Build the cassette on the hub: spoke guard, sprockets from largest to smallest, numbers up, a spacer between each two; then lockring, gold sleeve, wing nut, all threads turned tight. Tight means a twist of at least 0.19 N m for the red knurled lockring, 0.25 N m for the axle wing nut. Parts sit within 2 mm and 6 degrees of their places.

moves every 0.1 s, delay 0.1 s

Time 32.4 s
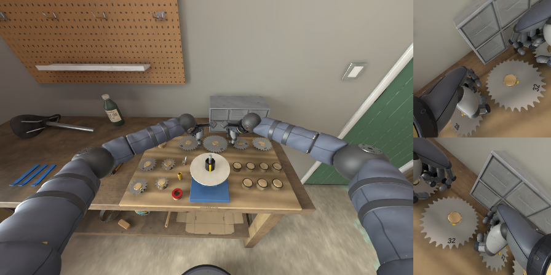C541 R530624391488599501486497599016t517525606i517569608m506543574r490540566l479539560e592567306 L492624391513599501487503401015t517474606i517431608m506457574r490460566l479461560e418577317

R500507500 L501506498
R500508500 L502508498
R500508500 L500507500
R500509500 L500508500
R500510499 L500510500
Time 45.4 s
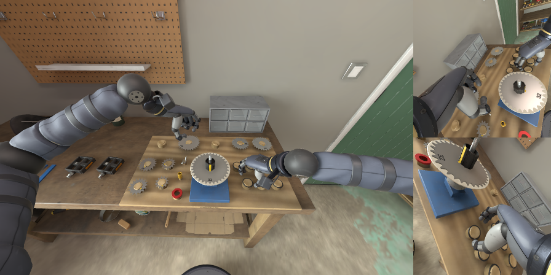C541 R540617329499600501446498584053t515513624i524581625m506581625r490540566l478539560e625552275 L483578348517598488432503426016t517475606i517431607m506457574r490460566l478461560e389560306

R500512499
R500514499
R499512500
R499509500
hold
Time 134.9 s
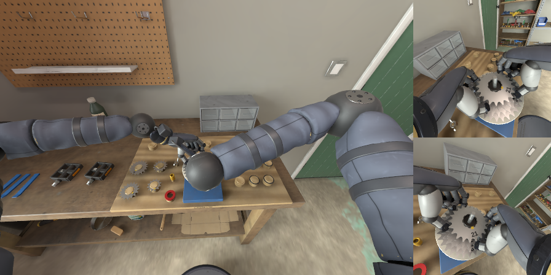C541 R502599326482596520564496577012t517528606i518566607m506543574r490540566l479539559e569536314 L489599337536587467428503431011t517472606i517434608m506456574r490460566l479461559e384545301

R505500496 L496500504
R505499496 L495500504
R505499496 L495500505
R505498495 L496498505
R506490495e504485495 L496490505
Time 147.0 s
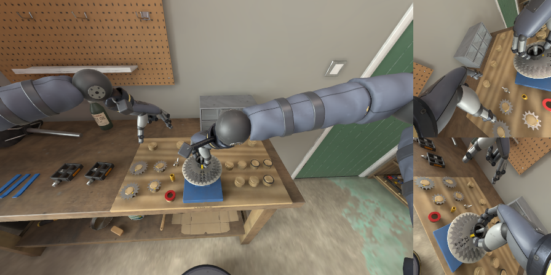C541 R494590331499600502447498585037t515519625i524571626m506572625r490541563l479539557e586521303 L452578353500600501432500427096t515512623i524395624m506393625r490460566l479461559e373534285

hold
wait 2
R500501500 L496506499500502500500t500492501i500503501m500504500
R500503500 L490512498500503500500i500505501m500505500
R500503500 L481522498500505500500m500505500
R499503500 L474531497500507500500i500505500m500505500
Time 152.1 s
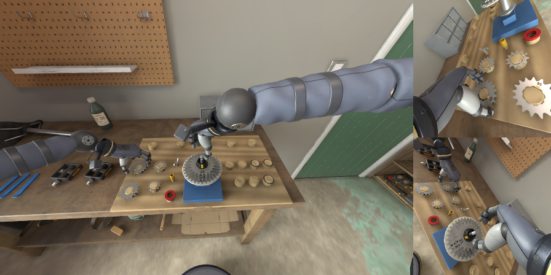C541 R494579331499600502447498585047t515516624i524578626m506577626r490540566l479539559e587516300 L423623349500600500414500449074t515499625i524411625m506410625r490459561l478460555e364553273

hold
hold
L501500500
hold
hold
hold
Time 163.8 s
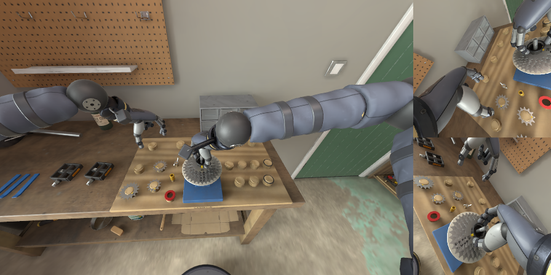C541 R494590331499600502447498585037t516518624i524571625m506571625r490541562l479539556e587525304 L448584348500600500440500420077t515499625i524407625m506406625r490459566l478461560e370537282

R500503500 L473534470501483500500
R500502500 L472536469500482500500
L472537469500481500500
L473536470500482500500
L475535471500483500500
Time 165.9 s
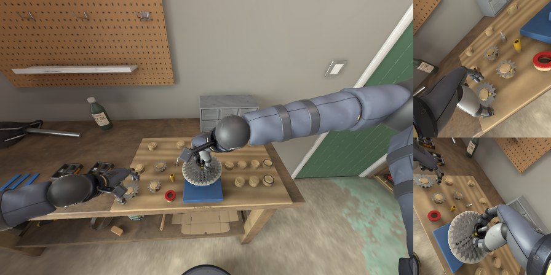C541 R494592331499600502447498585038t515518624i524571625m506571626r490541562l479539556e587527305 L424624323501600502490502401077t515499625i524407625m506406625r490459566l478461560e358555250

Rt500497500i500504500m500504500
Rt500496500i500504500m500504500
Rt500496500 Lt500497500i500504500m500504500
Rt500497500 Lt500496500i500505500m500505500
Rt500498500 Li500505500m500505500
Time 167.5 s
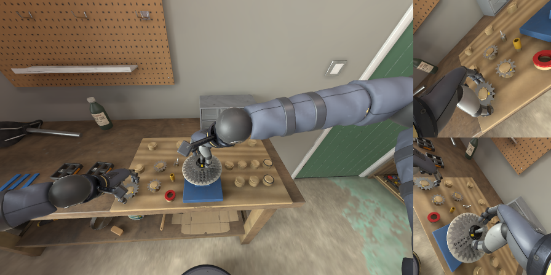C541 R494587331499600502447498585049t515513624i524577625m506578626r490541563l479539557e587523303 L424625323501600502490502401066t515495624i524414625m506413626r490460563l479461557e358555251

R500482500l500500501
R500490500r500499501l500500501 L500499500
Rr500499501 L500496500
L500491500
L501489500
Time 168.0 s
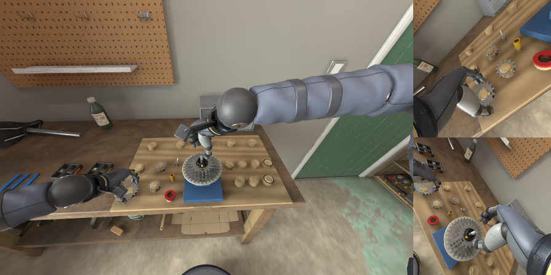C541 R494578331499600502447498585047t515516624i524577625m506578626r490540565l479539559e588519301 L424624323501600502490502401066t515495624i524414625m506413626r490460562l479460556e358555250

L501492499
hold
L500500500
hold
hold
hold
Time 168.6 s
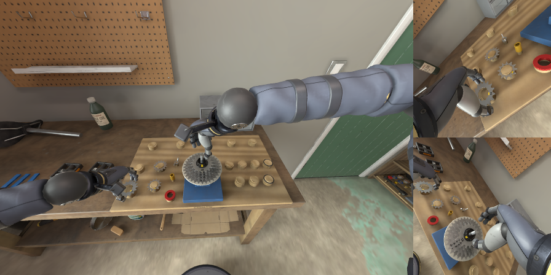C541 R494578331499600502447498585047t515516624i524577625m506578626r490540566l479539559e588519301 L424621323501600502490502401066t515495624i524414625m506413626r490460562l479460556e358555249

R506500502t500496500i500504500m500503499 L503496500500501500500
R513500505500499500500e513501494 L508491501500503500500
R524500510t500497500e522504490 L517483502499507500500
R534499514499498500500e530508486 L526476504498511500500
R542500518499497500500 L536470505498514500500
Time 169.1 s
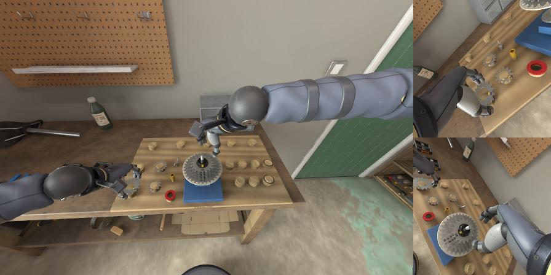C541 R502578334499600502446498584053t515513624i524581625m506581625r490540566l479539559e593520299 L429616323501600501482501402066t515495624i524414625m506413626r490460562l479460556e359555252

R548500520499497500500 L543466506499516500500e509481539
R550499521499497500500 L547464505501517501500e513475543
R549499521500497499500 L548464505503517501500
R543499518500498499500 L548464505502518500500
R536499515500498500500e517507484 L547464505501518500500
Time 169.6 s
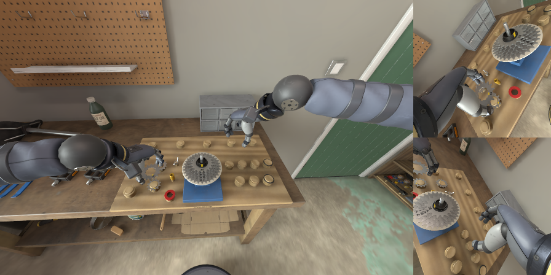C541 R527578344499600501442499581053t515513624i524581625m506581625r490540566l479539559e611529287 L453597326500600502453502412066t515495624i524414625m506413626r490460562l479460556e364544273

R526500511e511504489 L547465505501519500500
R517499507500499499500 L547467506501519499500
R508500503 L546473506501518499500
R502500501 L545481505500517500500
L541493504500516500500e530489527
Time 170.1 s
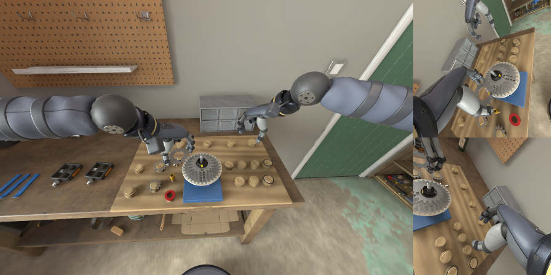C541 R538578348500600500440500580053t515513624i524581625m506581625r490540566l479539559e617532282 L479580328500600504425503433066t515495624i524414625m506413626r490460562l479460556e380530292

L536503504501514499500e526496523
L527512503501510499500
L518517502500507499500
L508519501500504499500
L503517501
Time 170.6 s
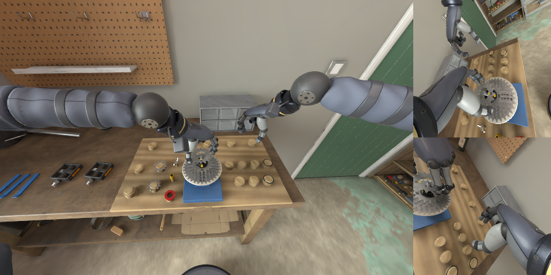C541 R538578348500600500440500580053t515513624i524581625m506581625r490540566l479539559e617532282 L495585330501600503413503450066t515495624i524414625m506413626r490460562l479460556e393529304

L500513500
L500508499
L499504500
hold
L500500500
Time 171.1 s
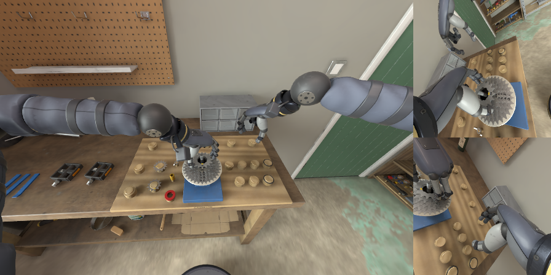C541 R538578348500600500440500580053t515513624i524581625m506581625r490540566l479539559e617532282 L495590330502600504413503451066t515495624i524414625m506413626r490460562l479460556e394532306

Lt501497500i499501500r499499499
hold
hold
R504505498 L499501499
R509512495500501501500 L499503499
R516522490500502501500 L499503499
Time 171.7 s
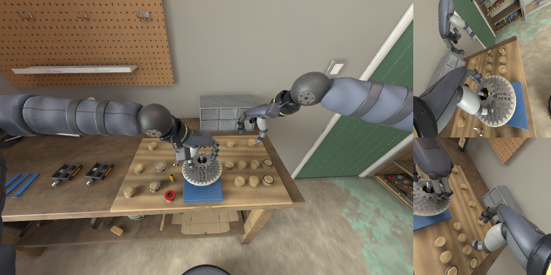C541 R538579348500600500440500580053t515513624i524581625m506581625r490540566l479539559e618533281 L495590330502600504413503451066t516495624i523414625m506413626r490459562l479460556e394532305

R523531487500502500500 L500502500
R528538484501502500500 L501502500
R532544481501503500500 L501503500
R532546480500503501500e519521467
R530545481500503501500
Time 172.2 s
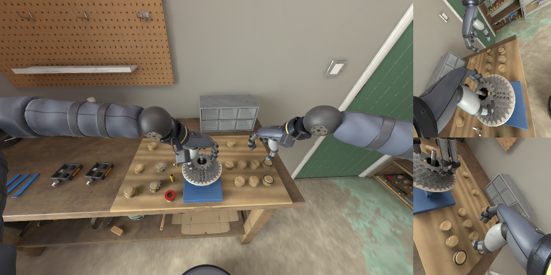C541 R551597340500600501444499583053t515513624i524581625m506581625r490540566l479539559e627543269 L495592330502600504413503451066t516495624i523414625m506413626r490459562l479460556e393533306

R524539485
R518532489500502500500
R511523493 Lt499497500
R505514497
R502506499
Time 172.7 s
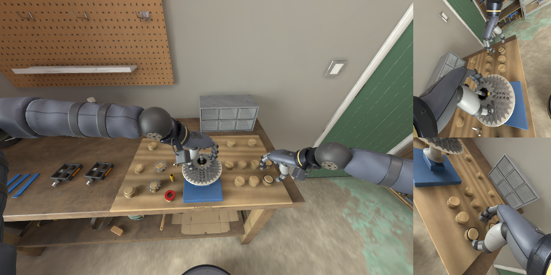C541 R562616333498600501447498585053t515513624i524581625m506581625r490540566l479539559e632551257 L495592330502600504413503451066t515495624i523414625m506413626r490459562l479460556e393533306

hold
hold
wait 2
R499503500 L500501500
R499507500 L499503500t500498500i500501500
R499512500501500500500 Lt500499500m500501500
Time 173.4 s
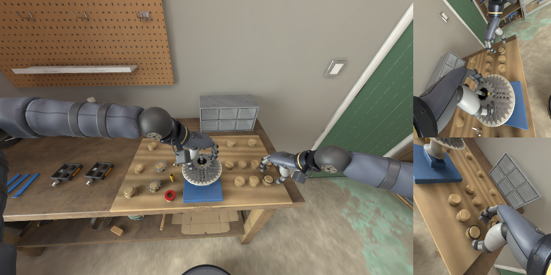C541 R563618333499600501447498585053t515513624i524581625m506581625r490540566l479539559e632551257 L495592330502600504413503451066t515495624i523414625m506413626r490459562l479460556e393533306

R499514500 L500501499t500501500i500499500m500499500
R500512500 Lt500502500i500498500m500498500
R500508500 Lt500504500i500496500m500496500
Li500494500m500495500
R500501500500500499500t500505500i500496500m500496500 L500499500t500502500r500500502l500500502
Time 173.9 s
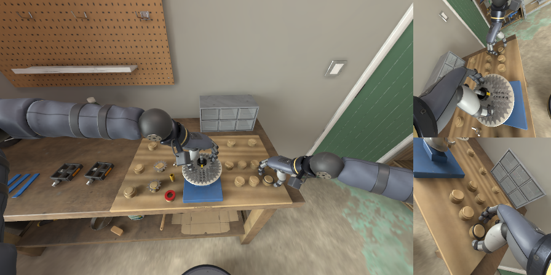C541 R563624333499600502447497585053t515513624i524581625m506581625r490540566l479539559e632553258 L495593330502600504413503451071t515497624i523412625m506411626r490459562l479460556e393533306

Rt500506500i500495500m500495500 L500493500r500501503
Ri500495500 L500485500e501490497
Rt500504500i500495500m500495500 L500477500r500500502l500500501e500485495
Rt500504500i500495500m500496500 L500472500r500500502
Rt500504500i500495500m500496500 L500474500l500501501
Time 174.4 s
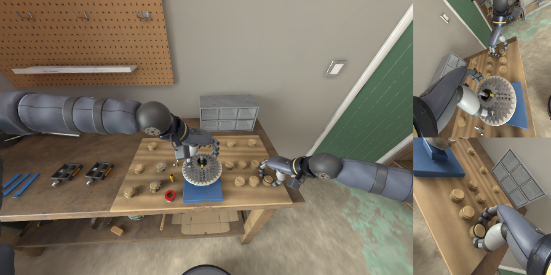C541 R563625333499600502447498585042t515518624i524575625m506576625r490540566l479539559e632553259 L495587330502600504413504451077t515499624i523408625m506407626r490460565l478460558e393530305

Rt500499500i500495500m500496500 L500481500
Rt500501500i499500500m500500501 L500491500
Rt500504499i499500500m500501500r500500499l500500499 L500497500l501500501
R500498500m500501500r500501498
R500496500i500498499m500498499l500500498
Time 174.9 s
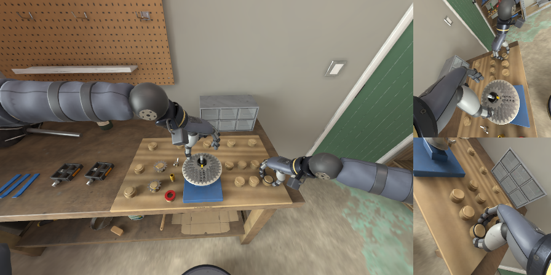C541 R563625333499600502447498585039t515519625i524572625m506573626r490540566l479539559e632553259 L495579330502600504413503451077t515499624i523408625m506407626r490460566l478461559e393527303

R500492500i500498500r500501498
R500489500
hold
hold
hold
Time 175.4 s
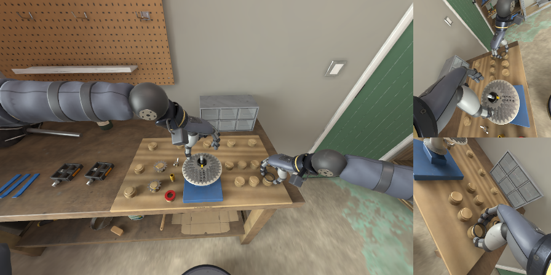C541 R563621333499600502447498585038t515520624i524572626m506573625r491541563l478539557e632552258 L495579330502600504413503451077t515499624i523408625m506407626r490460566l479461560e393527303

R500499500
hold
hold
hold
R497496499 L493500503500504500500t500497500i500501500
R493491499 L485500506500509500500t500496500m500501499r500500498l500500499
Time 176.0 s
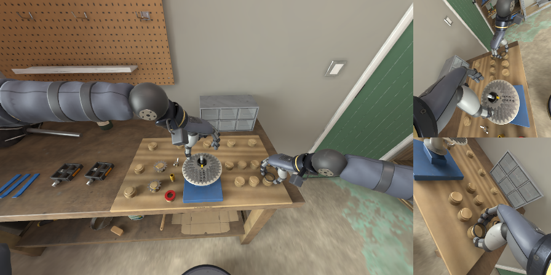C541 R563621333499600502447498585038t515520624i524572626m506573625r491541563l478539557e632552258 L495579330502600504413503451077t515499624i523408625m506407626r490460566l479461560e393527303

R483484500 L473499511500516500500t500498500r500500499l500501500
R474477499e494488516 L462499516499522501500t500497500i500502500m500502500r500500499l500500499
R466471499 L452500520499527501500t500499500i500503500m500503500r500500501l500500501e479533490
R460467499 L447500522499531500500t500496500i500501500m500502500r501500500l501500500
R456466498 L445500523499534501500t501500500i500501500m500502500r500500501
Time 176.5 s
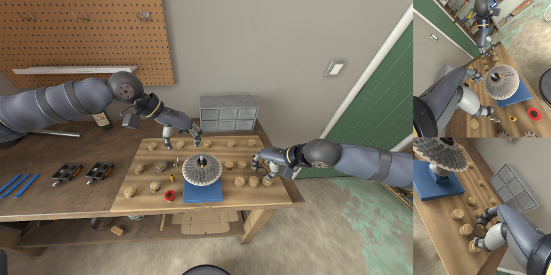C541 R550609333499600502447498585038t515520624i524572626m506573625r491541563l478539557e630548265 L476579338502600502401502487070t515495624i523410625m506410625r490460566l478461559e383538299

R454464498 L445499523499534501500t500501500
R454464497e474475535 L450499521499531501500
R454464497e469472534 L457499518499527501500t500501500
R454464498e466472532 L469500513500520502500
R454466498e464473529 L480500508500513502500
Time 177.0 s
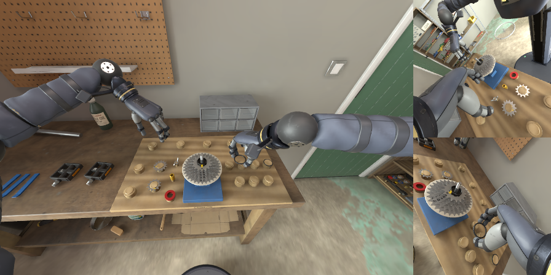C541 R525589332500600502447498585038t515520624i524572626m506573625r491541563l478539557e617536283 L449578349503600499409503541070t515496624i523411625m506411625r490460566l479461559e383546300

R455472498500500501500e462476526 L490500504500507502500
R455480497e461480524
R459492497
R464502498
R473511499
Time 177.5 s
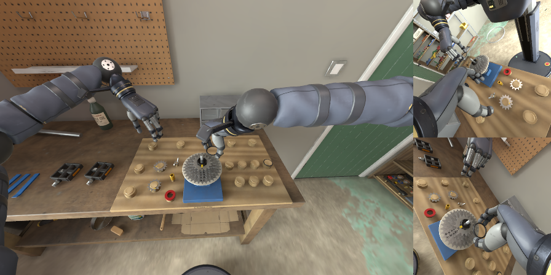C541 R501579331499600502447498585038t515520624i524572626m506573625r491541563l478539557e597524298 L446578351501600499413502549070t515496624i523411625m506411625r490460566l479461559e386546302

R482516499
R491518500
R497517500
R499514499
R500509499e498501501
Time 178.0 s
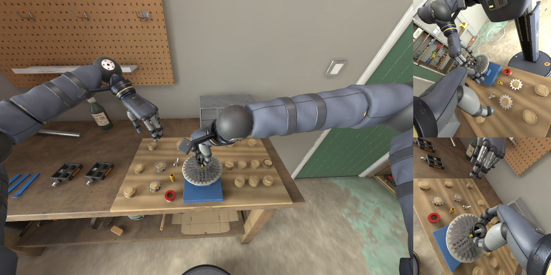C541 R494587331499600502447498585038t515520624i524572626m506573625r491541563l478539557e588527305 L446578351501600499413501549070t515496624i523411625m506411625r490460566l479461559e385546302

R500504500
R500501500
hold
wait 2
R501501499 L500507500
R501503499 L500517500
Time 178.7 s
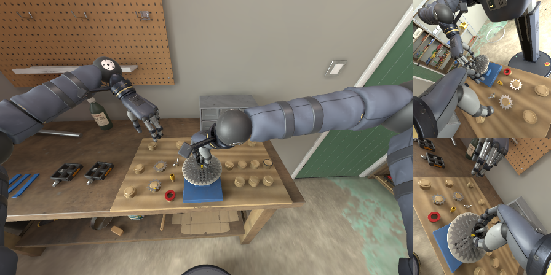C541 R494589331499600502447498585038t515520624i524572626m506573625r491541563l478539557e588528305 L446578351501600499413501549070t515496624i523411625m506411625r490460566l479461559e386546302

R501503499 L500530500e496511497
R500503500 L500542501e496514497
R500504500 L500553500e496520498
R500505500 L500558500e498522498
L499553500e499521498
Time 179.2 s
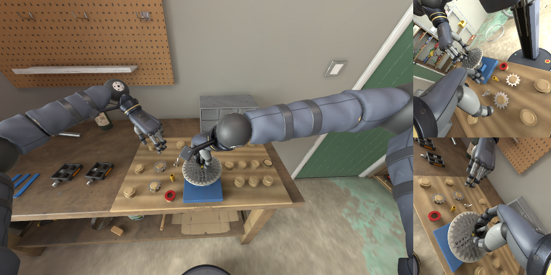C541 R494591331499600502447498585038t515520624i524572626m506573625r491541563l478539557e588529305 L446597351501600499413501549070t515496624i523411625m506411625r490460566l479461559e384553302

L500543500e501516500
L500530500
L500517500
L500507500
hold
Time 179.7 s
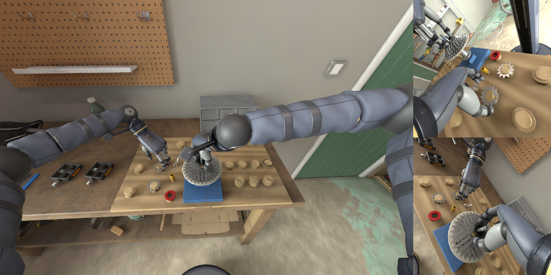C541 R494591331499600502447498585038t515520624i524572626m506573625r491541563l478539557e588529305 L445617351501600499413501549070t515496624i523411625m506411625r490460566l479461559e385561301

hold
hold
hold
Rt500502500i500499500m500499500 L500503501
Rt499500500i500499500m500499500 L501508501
Rt500498500i500502500m500502500 L501513500
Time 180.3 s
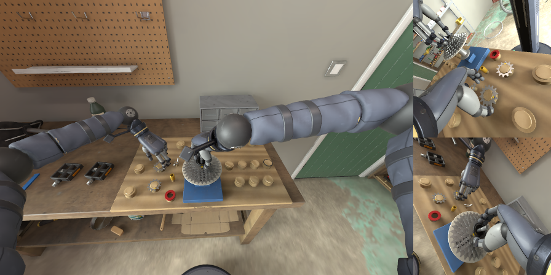C541 R494591331499600502447498585038t515520624i524572626m506573625r491541563l478539557e588529305 L445619351501600499413501549070t515496624i523411625m506411625r490460566l479461559e385561302

Rt500497500i500503500m500503500 L500514500500500499500
Rt500495500i500505500m500504500 L500512500
R500500499m500504500 L500509500
R500495499t500495500i500504500
R500488499 Lt500495500i500504500m500504500
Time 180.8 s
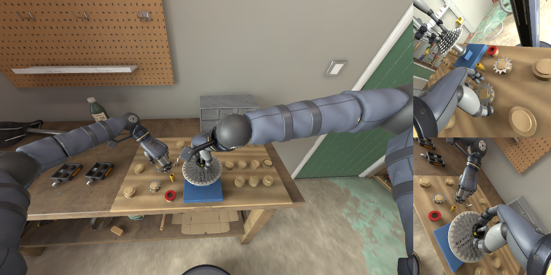C541 R494591331499600502447498585046t515516624i524577626m506577625r491541563l478539557e588529305 L446625351502600499413502549070t515496624i523411625m506411625r490460566l479461559e385564301

R500478500t501500500i500503500r500500501l500500501 Lt500494500i500505500m500505500
R500473500t500501500i500501500r500500502l500500502 Li500505500m500505500
R500476500 Lt500495500i500505500m500505500
R500483500 Lt499500500i500505500m501500500
R500491500r500499501 Li500505500m500499500
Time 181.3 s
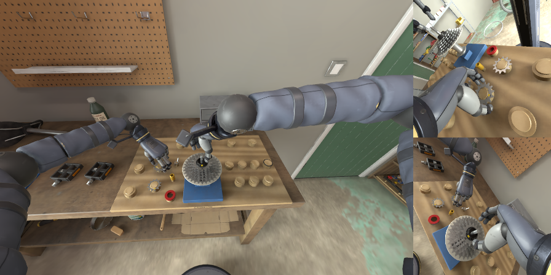C541 R494580331499600502447497585049t515515624i524579626m506578625r491541565l478539559e588524303 L446625351502600499413502549059t515491624i523417625m506416625r490460566l479461559e385564302

Lt500497500i501500500m500501500
Lt501495500m500502500r500500498l500500499
Li500499500r500500497l500499498
L501499500i499501500
L501496500i499502500m500502500
L500492500t500497500r500499499l500500499
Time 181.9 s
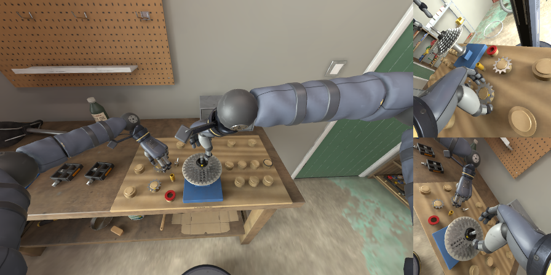C541 R494579331499600502447498585049t515515624i524579626m506578625r491540566l478539559e589523303 L446625351502600499413502549059t515490624i524417625m506416625r490460564l479460558e385564301

L500489499
L500492499
hold
hold
hold
